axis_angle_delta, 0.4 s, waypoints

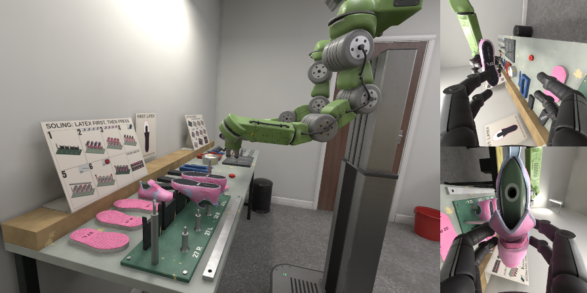R 498 -69 1081, 0 99 -11, 0 11 99, 42, tips 18 -27 146, 18 31 146, -18 33 146, -18 -36 146. L 461 110 1059, 12 -91 -39, 0 40 -92, 79, tips 19 47 147, 18 -47 147, -18 -47 147, -18 47 147. Base. Camera 305 1008 1219, 24 -95 -18, -97 -25 5

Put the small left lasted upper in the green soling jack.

right position: -0.3 5.2 1.0; rotation: 1.00 0.05 -0.06 6.3; gripper: 2.7; thumb: 0.0 0.7 -0.2; index: 0.0 -1.0 -0.3; middle: 0.0 -0.9 -0.1; ring: 0.0 1.2 -0.2
left position: -1.8 -5.9 2.7; rotation: -1.00 -0.01 0.00 20.9; thumb: 0.0 0.1 0.1; index: 0.0 0.0 0.0; middle: 0.0 0.0 0.0; ring: 0.0 0.0 0.0
base: 0.0 0.0 0.0
